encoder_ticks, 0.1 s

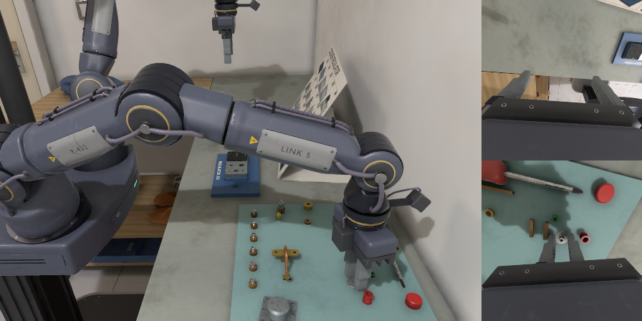R joints 5 64 -7 39 -14 74 -20, 666 -302 875, 0 0 -100, 26 -96 0, 21. L joints 12 11 -6 80 -18 83 -16, 424 415 1102, 0 0 -100, 0 -100 0, 110. Torso joints 505. Base. Camera 498 -761 1350, -4 88 -47, 100 2 -4
2109,2780,1972,2490,1885,2892,1823,21,2186,2174,1985,2957,1842,2995,1863,110,505,0,0,2048

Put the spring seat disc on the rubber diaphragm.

2110,2783,1972,2486,1885,2894,1821,12,2186,2174,1985,2957,1842,2995,1863,110,505,0,0,2048
